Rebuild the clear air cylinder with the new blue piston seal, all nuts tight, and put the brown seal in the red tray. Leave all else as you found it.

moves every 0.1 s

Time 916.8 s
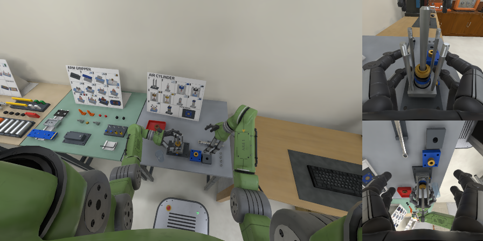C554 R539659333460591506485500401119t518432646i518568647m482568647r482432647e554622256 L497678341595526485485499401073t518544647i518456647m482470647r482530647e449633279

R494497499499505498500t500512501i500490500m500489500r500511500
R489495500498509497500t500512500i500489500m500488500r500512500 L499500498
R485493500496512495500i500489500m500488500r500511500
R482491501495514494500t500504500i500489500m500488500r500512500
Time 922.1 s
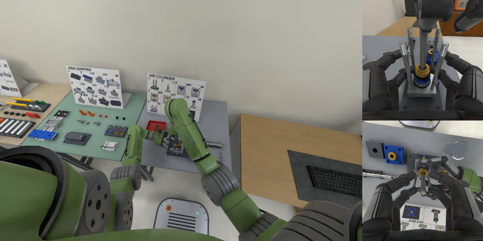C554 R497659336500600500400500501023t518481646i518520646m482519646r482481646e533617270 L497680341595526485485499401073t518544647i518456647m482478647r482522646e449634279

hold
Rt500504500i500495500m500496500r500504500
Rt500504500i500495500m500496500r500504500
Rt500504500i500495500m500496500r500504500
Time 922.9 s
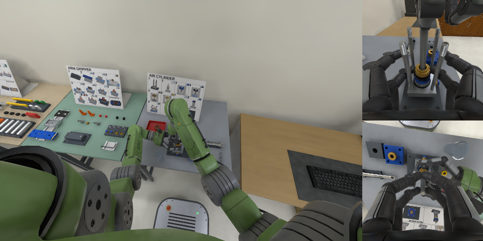C554 R497660336500600500400500501000t518493644i518504643m482511645r482489645e533617270 L497680341595526485485499401073t518544647i518456647m482479647r482522646e449634279

Ri500472481m500465478r500534478
Rt500521487i500471479m500463475r500536475
Ri500471479r500537475
R503498499500489500500i500471479m500463475
R506498499500470500500
R507498500500456500500m500463474
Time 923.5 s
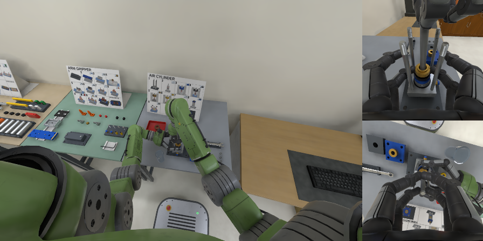C554 R498660336500600500402500483000t518494643i518503642m482511645r482490645e533616270 L497680341595526485485499401073t518544647i518456647m482479647r482522646e449634279

R508498501500451500500 L501500498
R507499503500450500500
R506499505501450500500
R505498505501450501500
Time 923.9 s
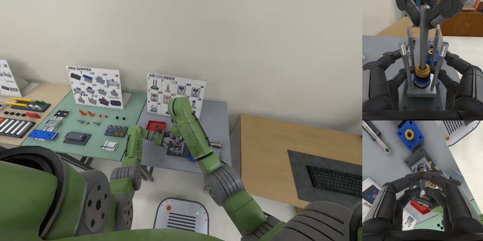C554 R500660338500600500437500423000t518494643i518503642m482511645r482490645e534613270 L497680341595526485485499401073t518544647i518456647m482479647r482522646e449634279

R504498505500450500500
R503498506500450500500
R502498506501450500500
R501498506501450501500e499487505 Le500501501
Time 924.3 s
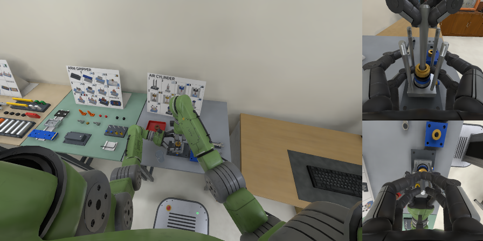C554 R501660340500600500503500400000t518494643i518503642m482511645r482490645e534609272 L497680341595526485485499401073t518544647i518456647m482479647r482522646e449634279

R499498506500451500500
R498498506500451500500
R496498505501450500500
R495498504501450501500
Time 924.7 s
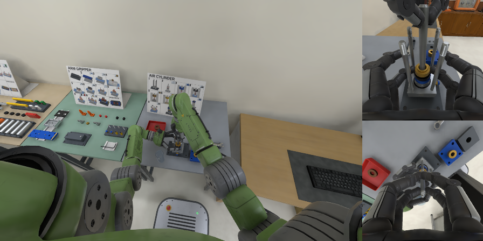C554 R500660343501600500568499426000t518494643i518503642m482511645r482490645e533604274 L497680341595526485485499401073t518544647i518456647m482478647r482522646e449634279

R494498503500450501500
R496498502500461500500
R498498500500479500500
hold
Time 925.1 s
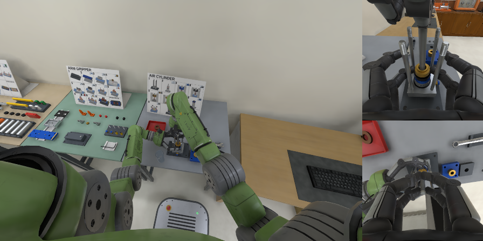C554 R498660345501600500595499470000t518494643i518503642m482511645r482490645e532602275 L497680341595526485485499401073t518544647i518456647m482478647r482522646e449634279

hold
hold
Rt500518489i500474482m500466478r500533478
Rt500507496i500489494m500481490r500518490
Rt500492502i500509502m500501499r500499499
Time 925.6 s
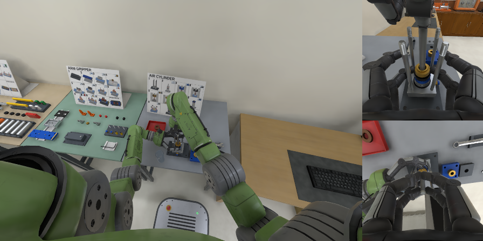C554 R498660345500600500596500471000t518493643i518503642m482511645r482489645e532602275 L497680341595526485485499401073t518544647i518456647m482478647r482522646e449634279

Rt500487503i500516504m500509501r500491501
Rm500510502r500490502
Rm500509502r500491502
Rm500503501r500497501
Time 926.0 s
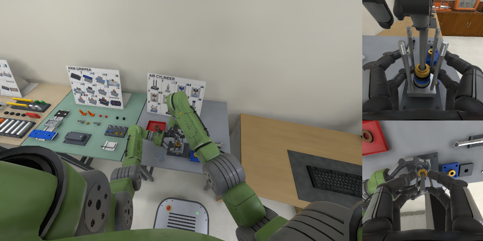C554 R498659345500600500596500471019t518482646i518517646m482519646r482481646e532601275 L497680341595526485485499401073t518544647i518456647m482478647r482522646e449634279

hold
R503500498500511500500m500499500
R505500496500530500500r500501500
R507500495500544500500
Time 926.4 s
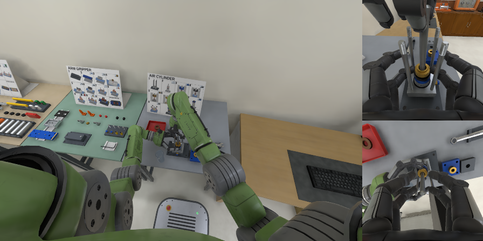C554 R499659345500600500592500461022t518480646i518519646m482520647r482480647e533603275 L497680341595526485485499401073t518544647i518456647m482478647r482522646e449634279

R507500494501549500500
R506500493500550500500
R504499492500550500500
R503499492500550500500e502507495
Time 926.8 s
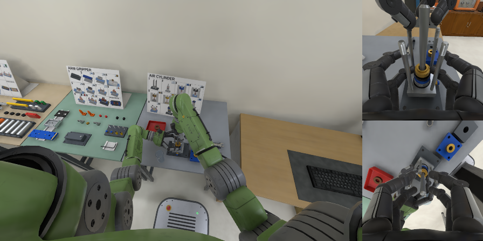C554 R501660342500600500545500411023t518480646i518519646m482520647r482480647e534607273 L497680341595526485485499401073t518544647i518456647m482478647r482522646e449634279

R502499491500549500500e502506495
R501500490499549500500
R500499491500550500500
R498499492500550500500
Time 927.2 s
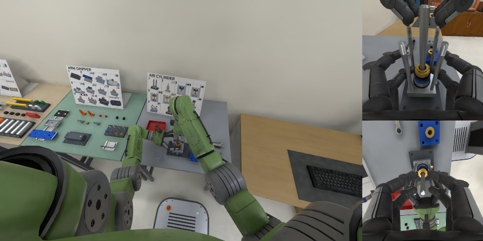C554 R501659339500600500467500405023t518480646i518519646m482520647r482480647e535610270 L497680341595526485485499401073t518544647i518456647m482478647r482522646e449634279

R497499493500550500500
R495499493500550500500
R494500494500550500500
R494500495500549500500
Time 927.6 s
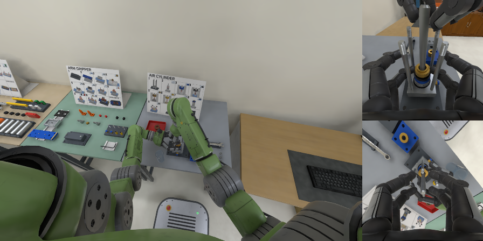C554 R500659337500600500418501443023t518480646i518519646m482520647r482480647e534614270 L497680341595526485485499401073t518544647i518456647m482478647r482522646e449634279

R494500497500549501500
R495499498500539501500
R498499498499520500500
R500499498500506500500
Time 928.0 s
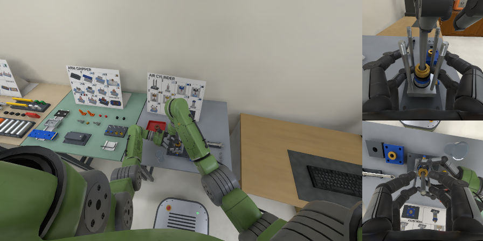C554 R497659336500600500400500501023t518480646i518519646m482520647r482480647e533617271 L497680341595526485485499401073t518544647i518456647m482478647r482522646e449634279

hold
hold
hold
Rt500504501i500496501m500494500r500505500
hold
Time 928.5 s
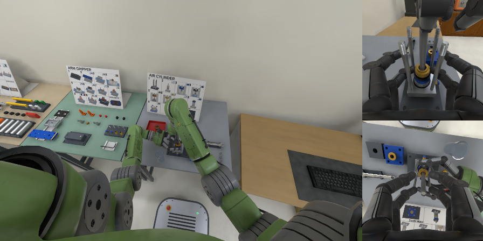C554 R497659336500600500400500502022t518481647i518519647m482519647r482481647e533617270 L497680341595526485485499401073t518544647i518456647m482478647r482522646e449634279

Rt500505500i500495500m500494500r500505500
Rt500506500i500494500m500494500r500505500
Rt500505498i500494498m500494498r500505498
Rt500513494i500481491m500481491r500518491
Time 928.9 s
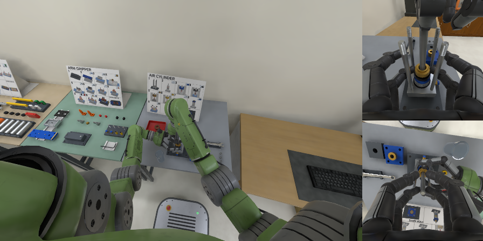C554 R497659336500600500400500501008t518488647i518512647m482513647r482487647e533617270 L497680341595526485485499401073t518544647i518456647m482478647r482522646e449634279

Rt500520488i500470482m500469481r500530482
Rt500521488i500470481m500465478r500534479
Rt500520487i500471480m500463475r500536476
Rt500521487i500471479m500462474r500537475
Ri500471479
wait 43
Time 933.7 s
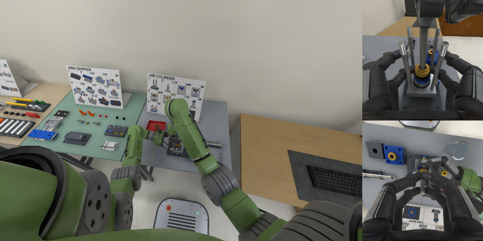C554 R497659336500600500400500501000t518494643i518503642m482510645r482489645e533617270 L497680341595526485485499401073t518544647i518456647m482478647r482522646e449634279

R502498499500489500500
R505498500500470500500
R507498500500456500500e504489498 Le500501501
R508498501500451500500r500537475e504488498 L501500499e500502501
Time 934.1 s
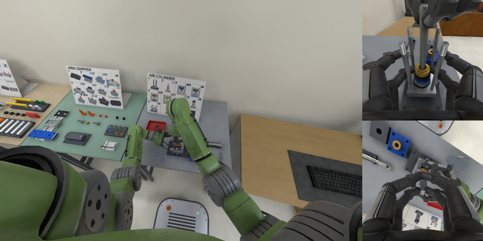C554 R499660336500600499409500458000t518494643i518503642m482510645r482489645e534615270 L497680341595526485485499401073t518544647i518456647m482478647r482522646e449635279

R508499503500450500500
R507499504501450500500 L500500499
R505498505501450500500
R504498505500450500500
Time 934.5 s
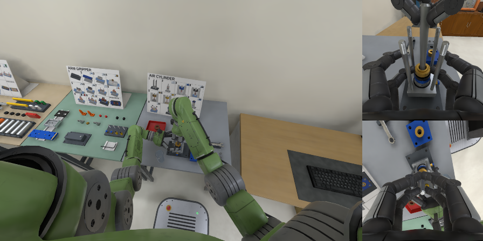C554 R501660338500600500459500409000t518494643i518503642m482510645r482489645e535612270 L497680341595526485485499401073t518544647i518456647m482478647r482522646e449635279

R504498506500450500500
R502498506500450501500
R501498507501450501500
R499499507501450500500
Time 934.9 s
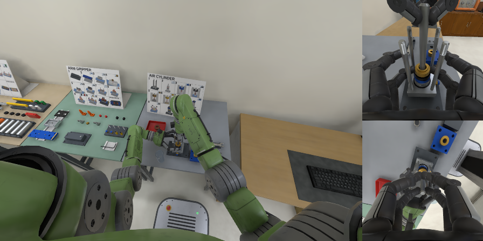C554 R502660342500600500529500404000t518494643i518503642m482510645r482489645e534608272 L497680341595526485485499401073t518544647i518456647m482478647r482522646e449635279

R498499506501450500500
R496498505500450500500
R495498504500450500500
R494498503500450500500
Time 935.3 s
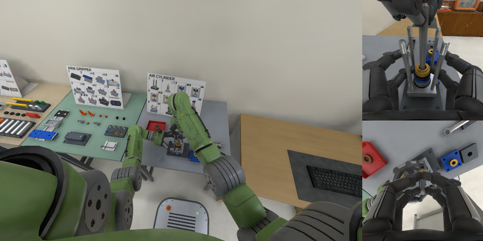C554 R500660344501600500585499447000t518494643i518503642m482510645r482489645e533604275 L497680341595526485485499401073t518544647i518456647m482478647r482522646e449635279

R496498502501461501500
R498498500501480501500
hold
Re499493502 Le500496503
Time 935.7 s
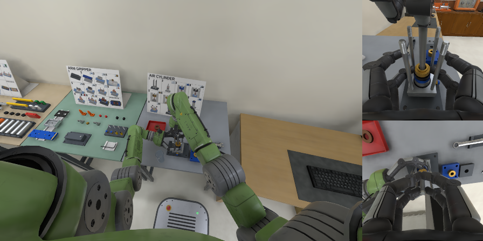C554 R498660345500600501596500471000t518494643i518503642m482510645r482489645e533602275 L497680341595526485485499401073t518544647i518456647m482478647r482522646e449635278

R502498498500500500500
hold
R501499499
hold
Rt501518489i500474482m500466477r500534478
Rt501507496i500489494m500481490r500519490
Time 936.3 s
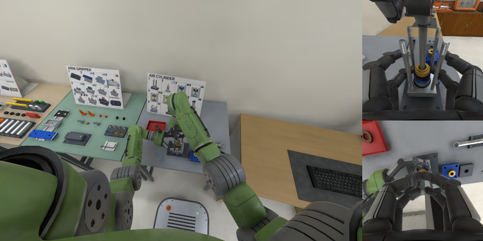C554 R499660345500600501596500471000t518494643i518504642m482510645r482489645e533602275 L497680341595526485485499401073t518544647i518456647m482478647r482522646e449634279

Rt500492502i500508502m500501499r500499499
Rt500487503i500516504m500509501r500492501
Rm500510501r500491502
Rt500493502m500509501r500491502
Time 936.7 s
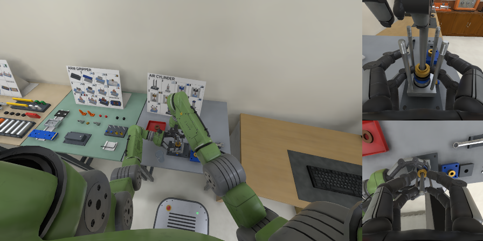C554 R499659345500600501596500471019t518482646i518517646m482518646r482482646e533602275 L497680341595526485485499401073t518544647i518456647m482478647r482522646e449634279

Rm500504501r500496501
Rm500500501r500499500
R502499498500511500500m500499500r500501500
R505499497500530500500
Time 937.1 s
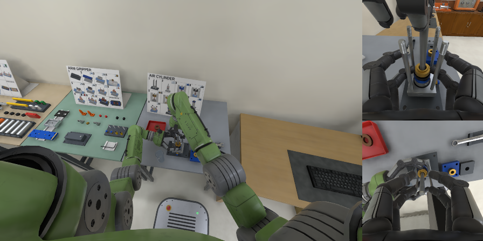C554 R499659345500600501592500461023t518480647i518519646m482520647r482479647e533602275 L497680341595526485485499401073t518544647i518456647m482478647r482522646e449634279

R507500495500544500500r500501500
R507500493500549500500r500501500
R506499492500550500500
R504499492500550500500e503507496
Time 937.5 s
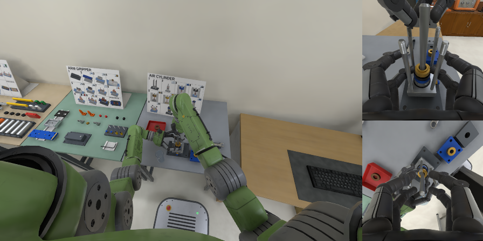C554 R501659343500600500553500415023t518480647i518519646m482520647r482480647e534606273 L497680341595526485485499401073t518544647i518456647m482478647r482522646e449634279

R503500492500549500500e502506496
R502500491499549500500
R500499491500550500500
R499499491500550500500
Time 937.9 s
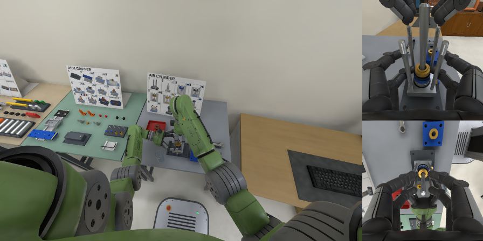C554 R501659339500600500476500403023t518480647i518519646m482520647r482481647e535609271 L497680341595526485485499401073t518544647i518456647m482478647r482522646e449634279

R498500491500550500500
R497500492500550500500
R495499494500550500500
R494499495500550501500
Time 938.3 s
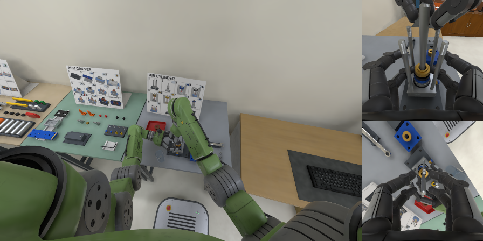C554 R500659337500600500418501443023t518480647i518519646m482520647r482481647e534613270 L497680341595526485485499401073t518544647i518456647m482478647r482522646e449634279

R494499496500549501500
R494500496499549500500
R495499497499539500500
R498500498500520500500
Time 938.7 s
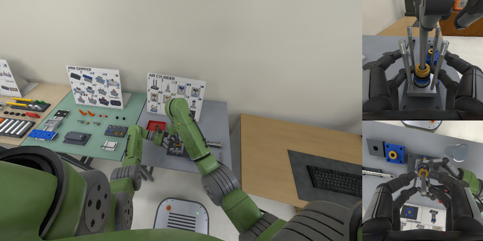C554 R497659336500600499400500500023t518480647i518519646m482520647r482481647e533617271 L497680341595526485485499401073t518544647i518456647m482478647r482522646e449634279

R500499499
hold
hold
Lm500489500r500511500
hold
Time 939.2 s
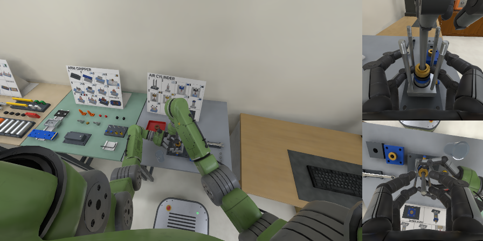C554 R497659336500600500400500501023t518480647i518519646m482520647r482481647e533617271 L497680341595526485485499401073t518544647i518456647m482477647r482523646e449634279

Lr500511499
Lr500505500
Lm500501500r500499500
Lr500497501
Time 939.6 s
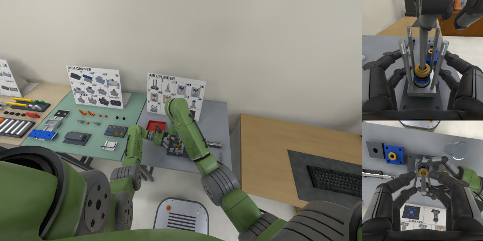C554 R497659336500600500400500501023t518480647i518519646m482520647r482481647e533617271 L497680341595526485485499401073t518544647i518456647m482468647r482532646e449634279

hold
hold
Lm500501500
hold
hold
L501500499
R500500499
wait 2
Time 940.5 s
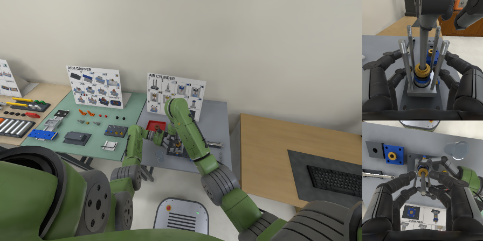C554 R497659336500600500400500501023t518480647i518519646m482520647r482481647e533617271 L497680341595526485485499401073t518544647i518456647m482470647r482530647e449634279

hold
Lm500508500r500491500
R501499499
Lm500507500
hold
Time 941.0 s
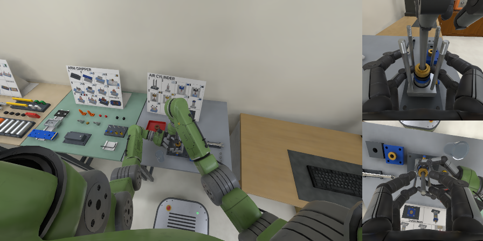C554 R497659336500600500400500501023t518480647i518519646m482520647r482481647e533617271 L497680341595526485485499401073t518544647i518456647m482477647r482523647e449634279

Lm500503500r500496500
Lm500504499r500495499
Lm500505499r500493499
Lm500506498r500492498
Lm500507498r500491498
Lm500508498r500491497
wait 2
Rt500505500i500496500m500495500r500505500
L501498499
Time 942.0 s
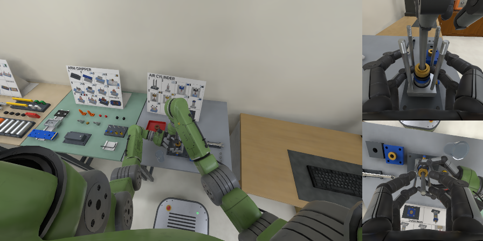C554 R497659336500600500400500501023t518481647i518519646m482520647r482481647e533617271 L497680341595526485485499401073t518544647i518456647m482478647r482522647e449634279

Rt500505500i500496500m500495500r500505500
Rt500505500i500496500m500495500r500505500
Rt500504500i500496500m500495500r500505500
R501499498500497500500i500496500
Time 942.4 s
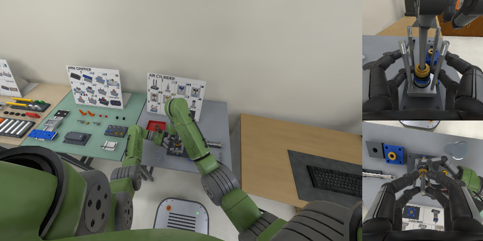C554 R497659336500600500400500501009t518488647i518514646m482513647r482487647e533617271 L497680341595526485485499401073t518544647i518456647m482478647r482521647e449634279

R504499499500481500500t500503499i500496499m500495498r500506498
R507500499500462500500t500509496i500488494m500486493r500515493e504491497 Le500501501
R508500501500452500500t500500501i500499500m500497499r500502499
R508499502500451500500t500497501m500498500r500502500
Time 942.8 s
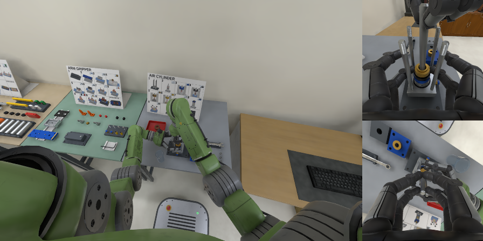C554 R499659336500600500406500466000t518494645i518507644m482512646r482488647e534614270 L497680341595526485485499401073t518544647i518456647m482478647r482522647e449635279

R507499504500451500500r500502500
R506499504500450500500m500497500 L500499499
R505499505500450500500m500496499r500504499
R504499506501450501500
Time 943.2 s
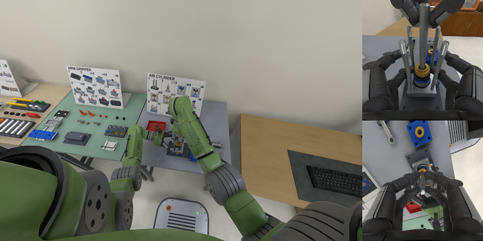C554 R501659339500600499459500409005t518489646i518510646m482512647r482487647e535611271 L497680341595526485485499401073t518544647i518456647m482478647r482521647e449635279

R502499506501450501500
R501500506500450500500m500495498r500505498
R499499506500450500500
R498499506501450500500
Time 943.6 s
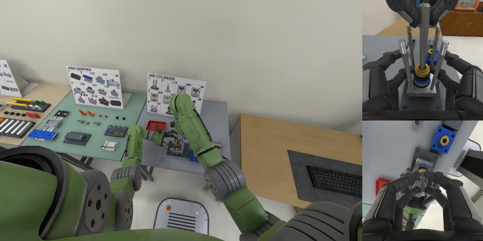C554 R501659342500600499529499404005t518489646i518510646m482512647r482488647e534607273 L496680341595526485485499401073t518544647i518456647m482478647r482522647e449635279

R497499505501450500500m500495499r500505498e497487505 Le500501501
R496499505501450500500m500495499r500506498
R495499503500450500500
R495499502500454500500
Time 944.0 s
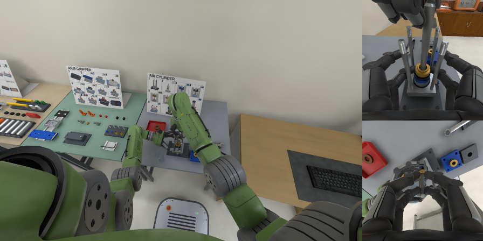C554 R500660344500600500580500440005t518489646i518510646m482510647r482489647e533602275 L497680341595526485485499401073t518544647i518456647m482479647r482522647e449636279

R496499501500470501500r500505498 Lm500499500r500498500
Lr500496499
Lr500494499
Rm500498498 Lr500491498
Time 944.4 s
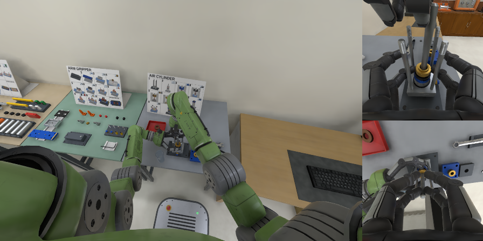C554 R498660345500600500596500472005t518489646i518510646m482509647r482491646e533601276 L497680341595526485485499401073t518544647i518456647m482478647r482524647e449636279

Rt500497500i500503501m500502499r500499499 Lr500488497
Rt500492500i500509501m500509499r500492499 Lm500501500r500486496
Rt500492500m500511499r500490499 L501499500r500485495
Rm500510499r500490500 Lm500502499
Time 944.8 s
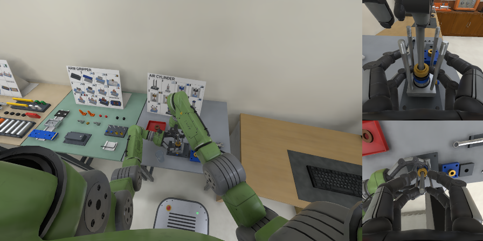C554 R498659345500600500596500471020t518482646i518518647m482517645r482484645e532601276 L497680341595526485485499401073t518544647i518456647m482475648r482519646e449636279

Rm500505501r500494501 Lm500506498
Rm500501501r500498501 Lm500510497r500491497
R502499499500503500500r500500501 Lm500513496r500493497
R504499497500520500500 Lm500516495r500495498
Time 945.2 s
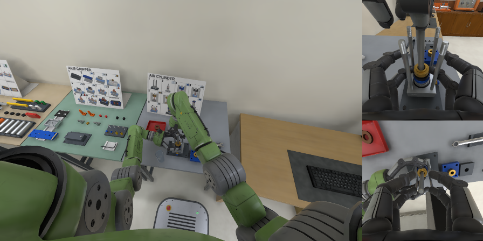C554 R499659345500600500595500470022t518481646i518519647m482520646r482480646e533601276 L497680341595526485485499401073t518544647i518456647m482476647r482520646e449635279

R506500496500538500500 Lm500516495r500496499
R507500494500548500500
R507500493500549500500
R505499492500550500500
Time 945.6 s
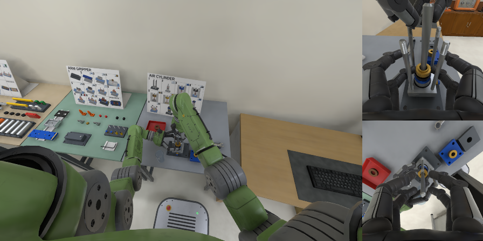C554 R501659343500600500554500416023t518481646i518519647m482520646r482480646e534605273 L497680341595526485485499401073t518544647i518456647m482480646r482524647e449635279

R504500491500550499500
R502500491500550499500
R501500491500550500500
R500499492500549500500e501506497
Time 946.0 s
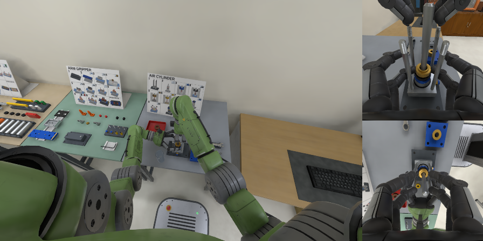C554 R502660340500600500484500401023t518481646i518519647m482520646r482480646e535610271 L497680341595526485485500401073t518544647i518456647m482480646r482524647e449635279

R499499491499549500500
R498500492499550500500
R496500493500550500500
R495499494500550500500
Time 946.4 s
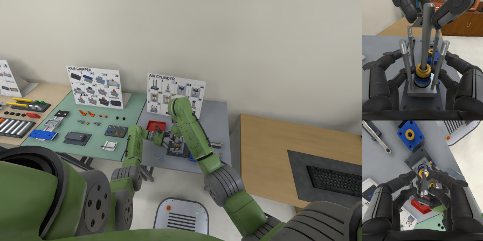C554 R500660337500600500424500435023t518481646i518519647m482520646r482480646e534613270 L497680341595526485485500401073t518544647i518456647m482480646r482524647e449635279

R494499494500550500500
R494499496500550500500
R494499497500546500500
R496499498500530501500
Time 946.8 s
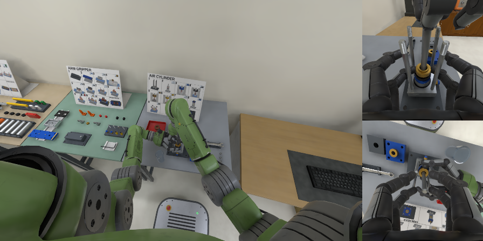C554 R497660336500600500400500497023t518481646i518519647m482520646r482480646e533617270 L497680341595526485485500401073t518544647i518456647m482480646r482524647e449635279

hold
hold
hold
Rt500505500i500494499m500496500r500504500
Rm500491500
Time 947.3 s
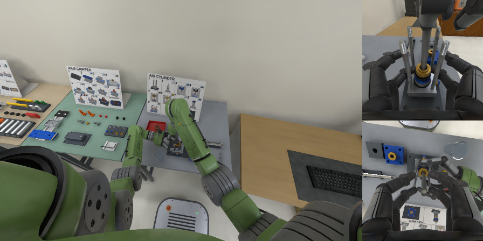C554 R497660336500600500400500501022t518481646i518519647m482520646r482481646e533617270 L497680341595526485485500401073t518544647i518456647m482480646r482524647e449635279

Rt500505500i500494499m500496500r500504500
Rt500505500i500495500m500496500r500504500
Rt500504500m500496500r500504500
Rr500504500
